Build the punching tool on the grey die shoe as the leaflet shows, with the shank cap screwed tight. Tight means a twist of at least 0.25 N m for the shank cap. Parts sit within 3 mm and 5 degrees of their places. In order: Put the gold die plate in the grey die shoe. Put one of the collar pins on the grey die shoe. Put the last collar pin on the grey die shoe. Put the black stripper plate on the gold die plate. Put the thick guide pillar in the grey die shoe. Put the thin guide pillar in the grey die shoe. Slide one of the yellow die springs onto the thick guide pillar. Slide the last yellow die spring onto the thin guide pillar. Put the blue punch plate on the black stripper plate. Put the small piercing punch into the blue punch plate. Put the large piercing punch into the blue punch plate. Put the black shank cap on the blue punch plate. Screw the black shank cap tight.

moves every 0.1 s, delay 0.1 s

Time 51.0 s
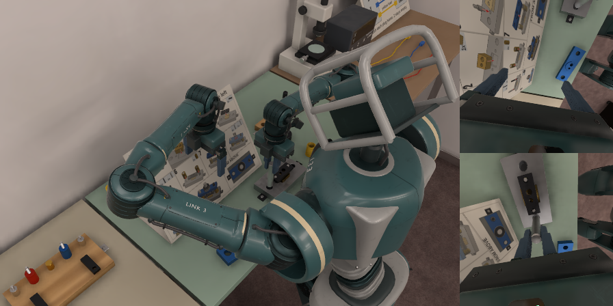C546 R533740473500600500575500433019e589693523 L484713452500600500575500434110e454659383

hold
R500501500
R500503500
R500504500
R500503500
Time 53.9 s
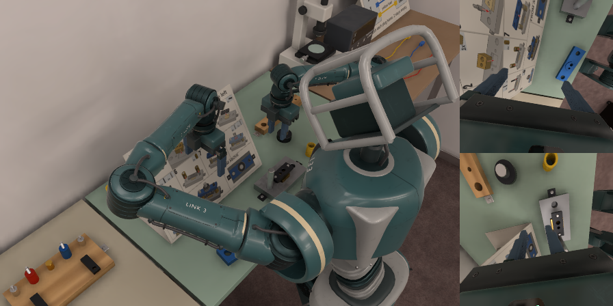C546 R540732506500600500575500433036e610688526 L484712452500600500575500434110e454659383

R510501551
R510500551
R510500551
R511500552
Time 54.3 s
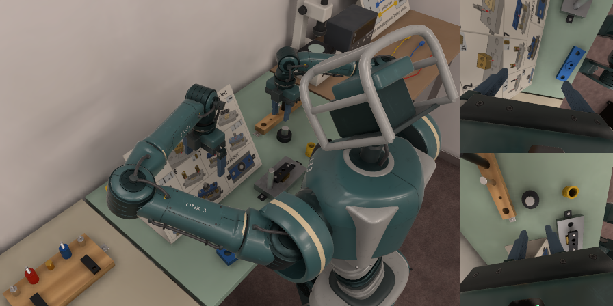C546 R544732528500600499575500433036e618688526 L484712452500600500575500434110e454659383

R511501551
R510501550
R510502551
R510505550
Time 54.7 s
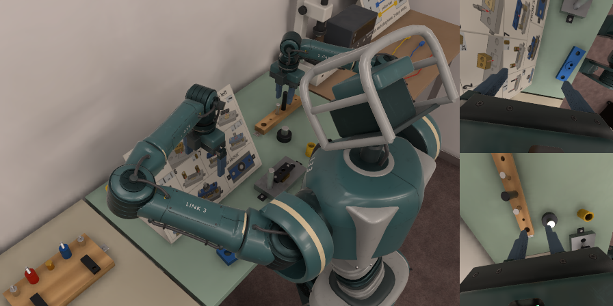C546 R549732551500600499575500433036e619687526 L484712452500600500575500434110e454659383

R509510548
R507517537
R503526519
R501527506
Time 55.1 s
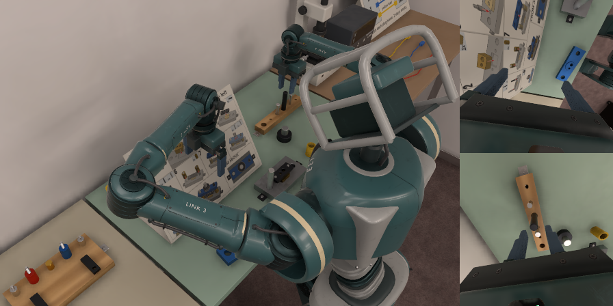C546 R552738569499600499575500433036e614688526 L484713452500600500575500434110e454659383

R500520501
R499512500501500500500
R499506499
hold
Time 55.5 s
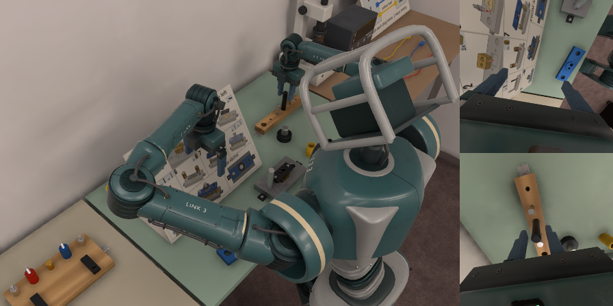C546 R552746570500600500575500433036e613691526 L484712452500600500575500434110e454659383

R500501500
hold
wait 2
R500500500500500500464
hold
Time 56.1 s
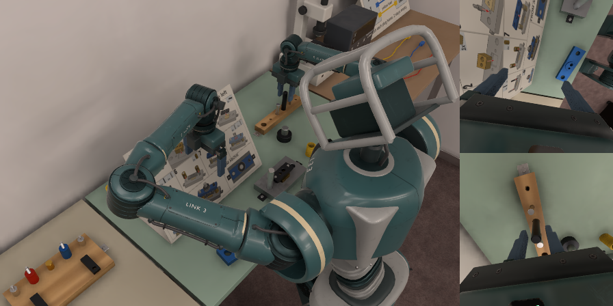C546 R552746570500600500575500433036e614691526 L484712452500600500575500434110e454659383

hold
R499500500
hold
hold
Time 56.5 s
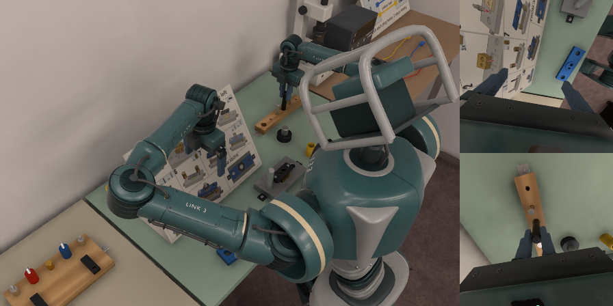C546 R552746570500600500575500433017e613691526 L484712452500600500575500434110e454659383

R500496500
R500488500
R500480500
R501474498
R505474487e514486500
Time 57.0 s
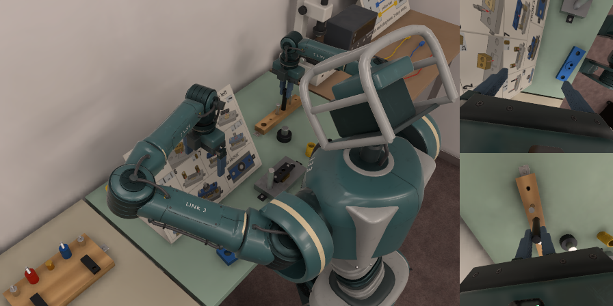C546 R552742570500600500575500433017e614690526 L484713452500600500575500434110e454659383

R512478471e528489498
R518484458
R521491452
R520496450
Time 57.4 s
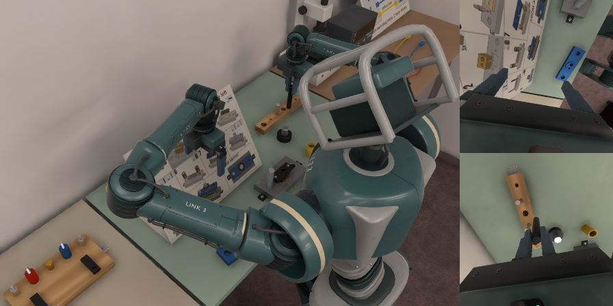C546 R557733559500600501575501433017e624686525 L484712452500600500575500434110e454659383

R515499449
R509500447
R503499445
R496499446
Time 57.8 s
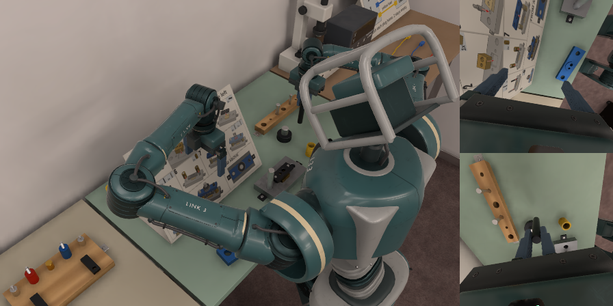C546 R564732536500600501575501433017e637686522 L484713452500600500575500434110e454659383

R489500446
R484501447
R482502449e474501508
R483506455e474501508
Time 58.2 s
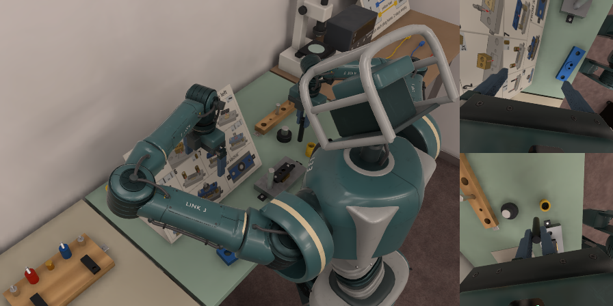C546 R560732513500600501575501433017e634687523 L484712452500600500575500434110e454659383

R486510464
R490513475
R495514489499499500500
R499511498
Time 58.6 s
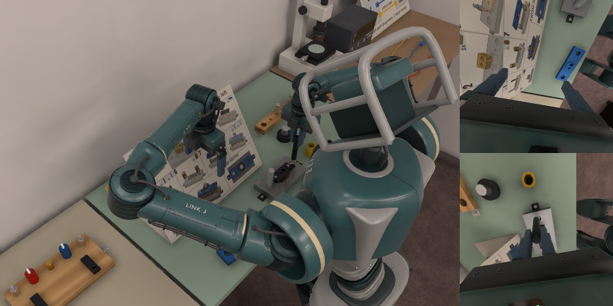C546 R554736497500600501575500433017e623688525 L484712452500600500575500434110e454659383

R500506500
R500503500
hold
hold
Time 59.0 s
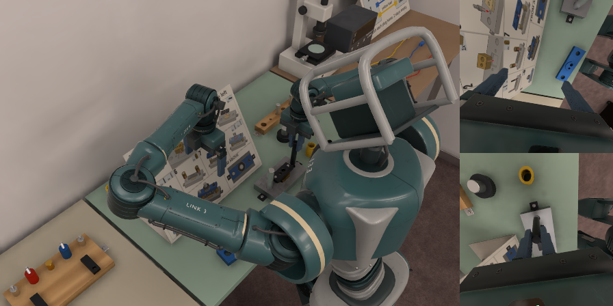C546 R554740496500600500575500434017e623690525 L484712452500600500575500434110e454659383

hold
R501501500
R501503499
R500504499
R500503500
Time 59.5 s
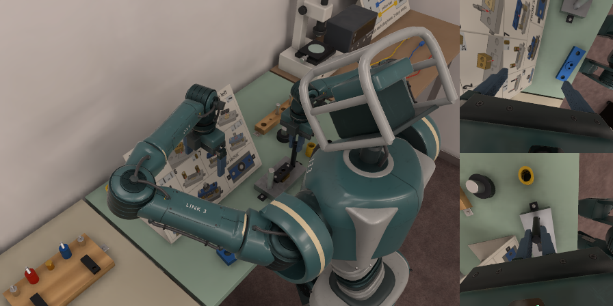C546 R554741496500600500575500434017e623690525 L484713452500600500575500434110e454659383

R500503500
R500504500
R500508500
R500511500
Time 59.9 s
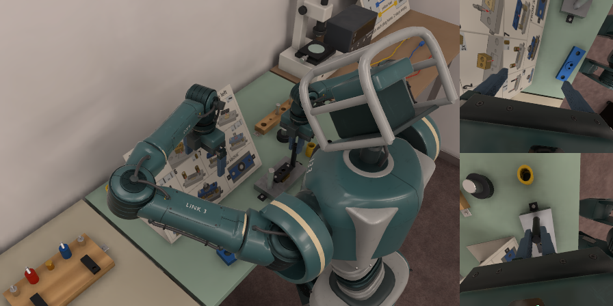C546 R554742496500600500575500434017e623691525 L484712452500600500575500434110e454659383

R500510500
R500508500
hold
hold
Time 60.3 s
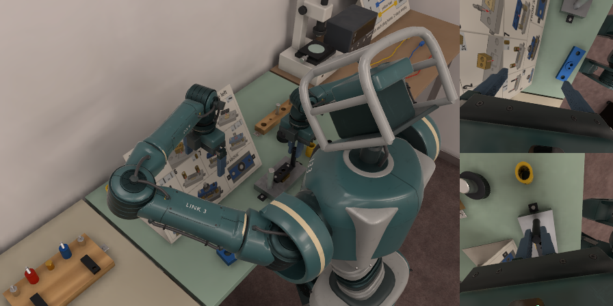C546 R554747496500600500575500434017e624693525 L484712452500600500575500434110e454659383

hold
R500502500500500500514 L500500500500500500460
L500500500500500500460
L500500500500500500460
L500500500500500500460
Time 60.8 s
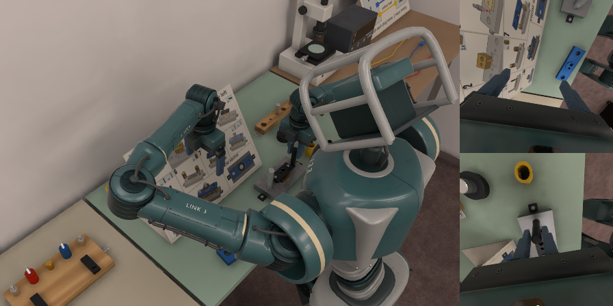C546 R554747496500600500575500434028e624693525 L484713452500600500575500434097e454659383

L500500500500500500461
hold
hold
hold
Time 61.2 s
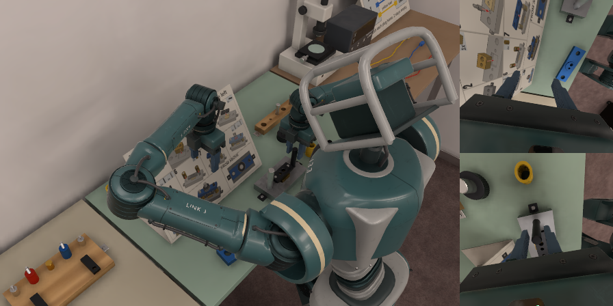C546 R554747496500600500575500434031e624693525 L484713452500600500575500434061e454659383

hold
hold
R500493500 L499493500500499500500
R500482500 L498482500501497499500
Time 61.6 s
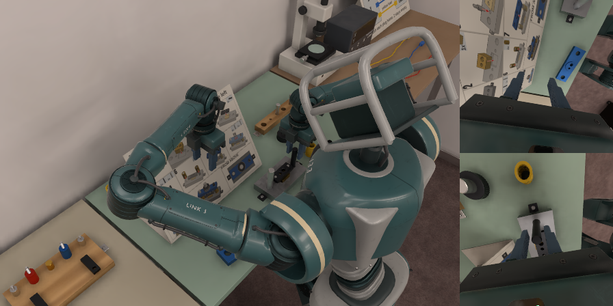C546 R554747496500600500575500434031e624693525 L484713452500600500575500434049e454659383

R504469503 L493471502503495498500
R511460507 L483462504503492498500
R522463513 L472463506503491498500
R534478521 L462471508504491497500
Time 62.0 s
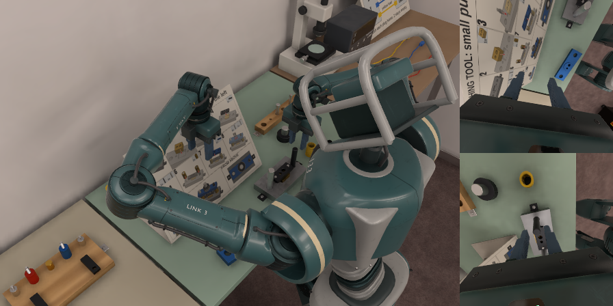C546 R556735498500600500575500434031e626688525 L480701453502600503580500440049e455656381

R539491525 L454481509504491497500e499498494
R536497523 L450489509504491498500e499499498
R527500517 L449495510504491499500
R519500512 L446499510504491499500
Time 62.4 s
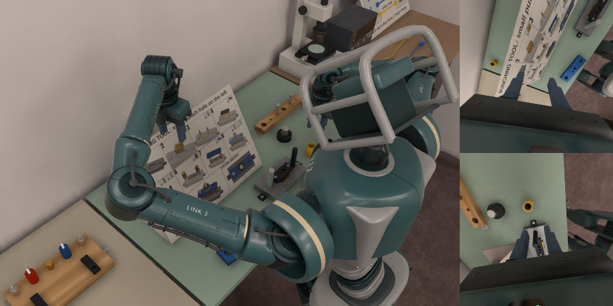C546 R571729507500600500575500434031e645684519 L462691456506599509587499451049e455655379

R510500507 L448501511504491499500
L447502511504491499500
L449506511504491499500
R500500500 L450515510504491499500
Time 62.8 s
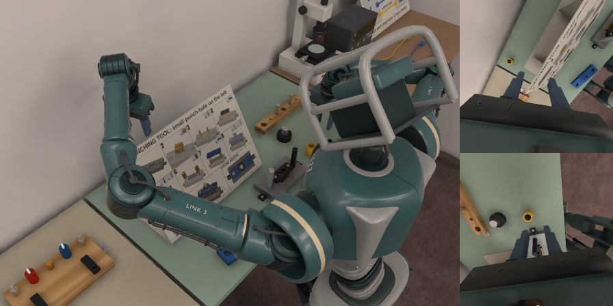C546 R577729510500600500575500434031e651684515 L439691461507598516593500464049e455658383

L456525510505491499500
L464535509505491500500
L471543507505490500500
L477549506505490500500
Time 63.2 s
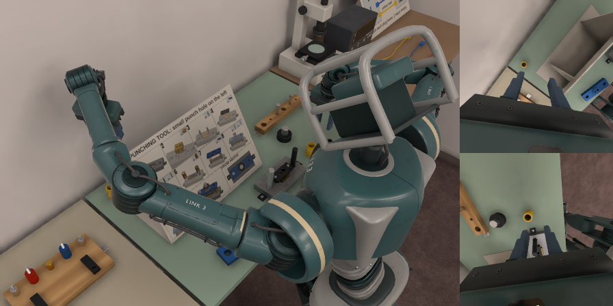C546 R577729510500600500575500434031e651684515 L419701464506597523597499477049e454664389

L483551505505491500500
L488551504505491500500
L492552503505491500500
L494551502504491500500e497520493
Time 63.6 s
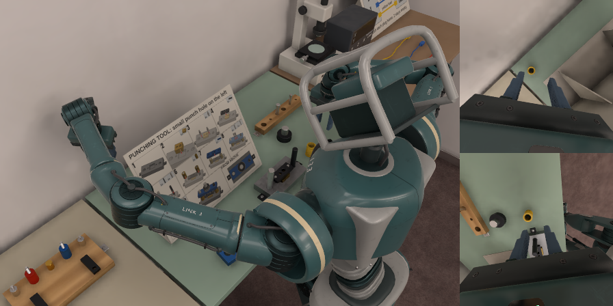C546 R577729510500600500575500434031e651684515 L411723466503595531600500491049e452675388

L496547502504492500500
L497540502504493500500
L499531501503495500500
L500520500
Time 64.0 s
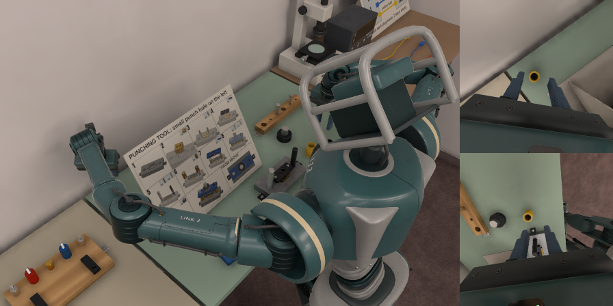C546 R577729510500600500575500434031e651684515 L409744467499593537600500504049e451684385

L500512500
L500506500
hold
L500501500
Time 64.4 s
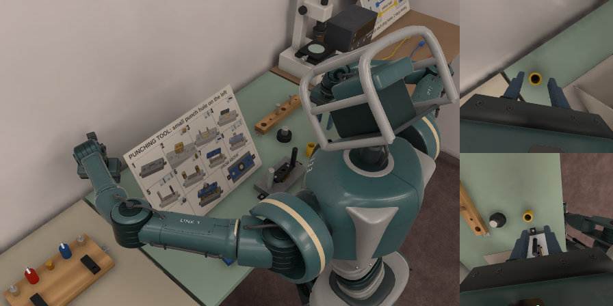C546 R577729510500600500575500434031e651684515 L409750467498593538600500505049e451687385

L500501500500499500500
hold
hold
hold
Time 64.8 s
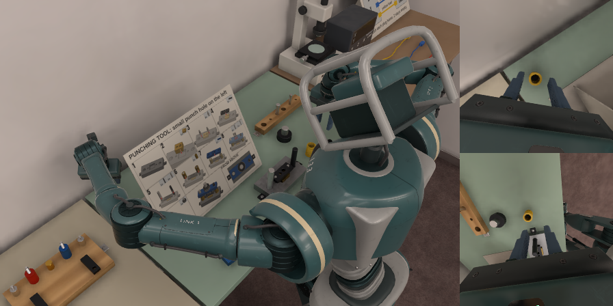C546 R577729510500600500575500434031e651684515 L409750467498593538600500506049e451687385

L501507499
L501515497
L500520497
L500519499
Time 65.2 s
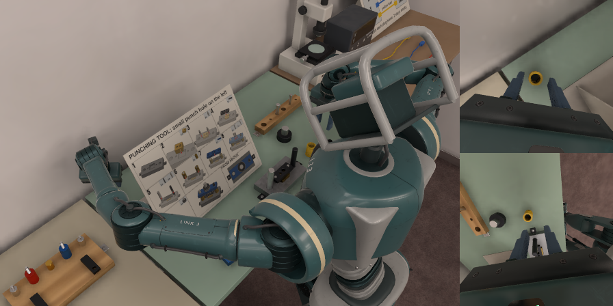C546 R577729510500600500575500434031e651684515 L409755466498593538600500506049e451688384

L501516501
L500512501
L500508500
L500504500
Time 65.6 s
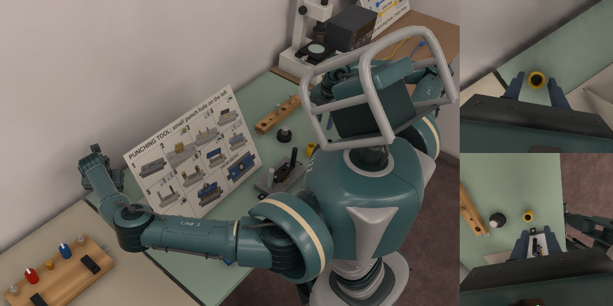C546 R577729510500600500575500434031e651684515 L410761466498593537600500506049e452692386

hold
L500501500
hold
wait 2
L499500500500500500460
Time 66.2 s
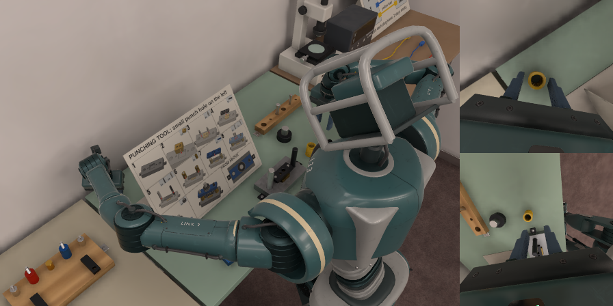C546 R577729510500600500575500434031e651684515 L410762466498593538600500506049e452692386

L499500500500500500460
L500500500500500500460
L500500500500500500463
hold
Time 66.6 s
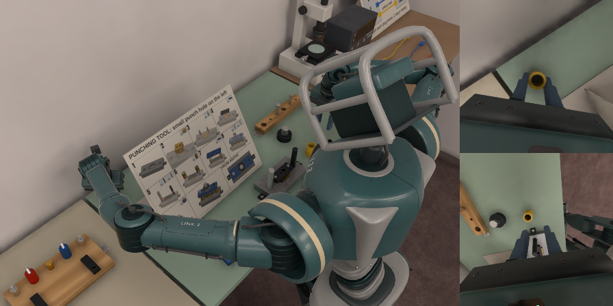C546 R577729510500600500575500434031e651684515 L409762466498593538600500506030e452692386

hold
L500494500500502500500
L501483500500504500500
L501468499500507500500
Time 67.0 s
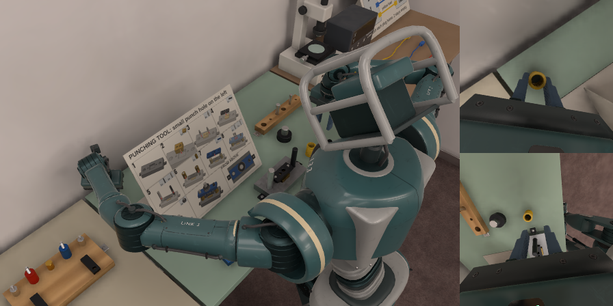C546 R577729510500600500575500434031e651684515 L409760466499593538600500504030e452692386

L500456498500511500500
L499449496500514500500
L498448493500515500500
L494451486500516500500
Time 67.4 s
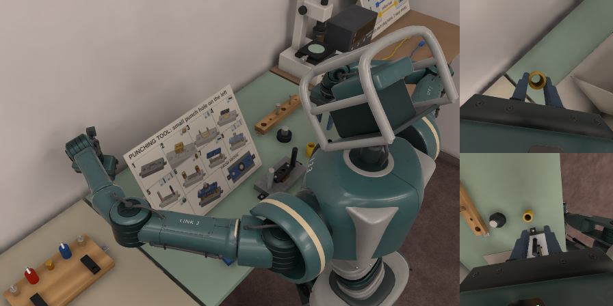C546 R577729510500600500575500434031e651684515 L409741465505593537599500487030e451685384

L488458477499516500500
L489472467499515500500
L496488457500515500500
L508498453500515500500
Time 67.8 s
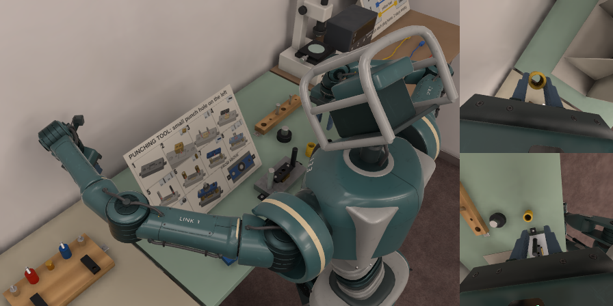C546 R577729510500600500575500434031e651684515 L405725453513593535593500464030e451678383

L522500454500515500500e498499449
L533501458500516500500e503500446
L539500462500516499500e506501452
L543500468499513499500e509502456
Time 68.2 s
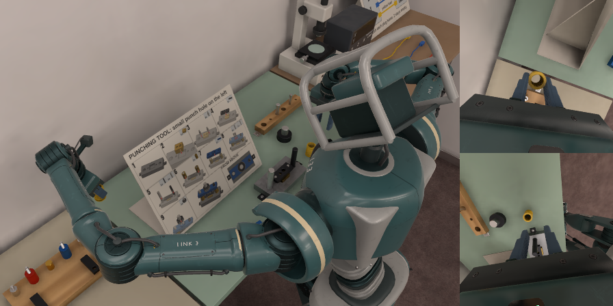C546 R577729510500600500575500434031e651683515 L416725434521593531582501443030e450678361

L548500477499509499500e511502460
L552501486500505499500e510502468
L553501496
L552500505
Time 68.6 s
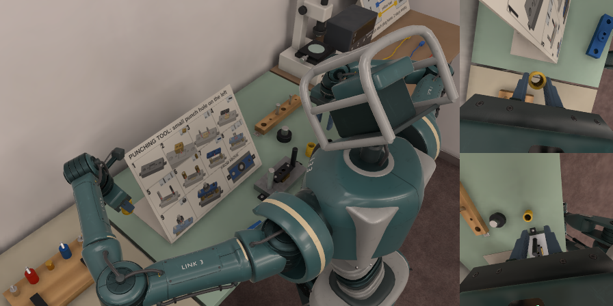C546 R577729510500600500575500434031e651684515 L437725425524593528575501433030e455679343

L552500512
L552500517
L550500521
L548501523
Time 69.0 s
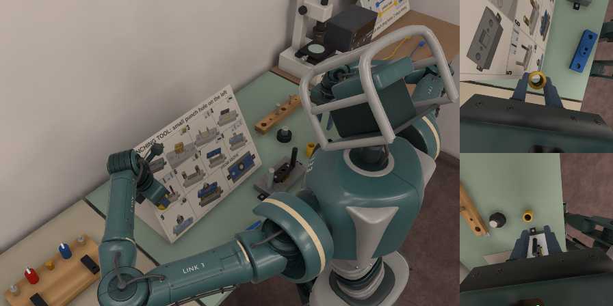C546 R577729510500600500575500434031e651683515 L460725431525593528575500433030e456679340

L548501526e492492526
L547500527e491493530
L546499526e492494535
L546499526
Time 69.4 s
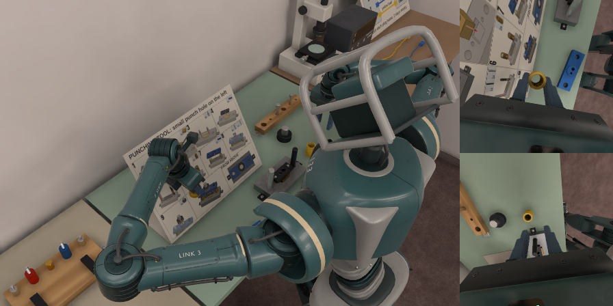C546 R577728510500600500575500434031e651684515 L480725442525593528575500434030e452677351

L546500526
L546499526
L546500525
L547500526e505490551
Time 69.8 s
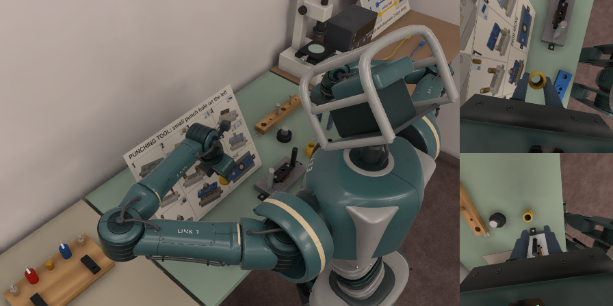C546 R577729510500600500575500434031e651683515 L501725453525593528575500434030e450675370

L547500526
L545501526
L545503525
L541506523
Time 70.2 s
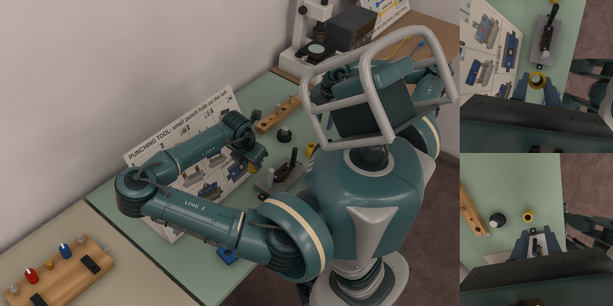C546 R577729510500600500575500434031e651684515 L521726465525593528575500434030e454671393

L533510518
L522513512
L508513505
L502511501
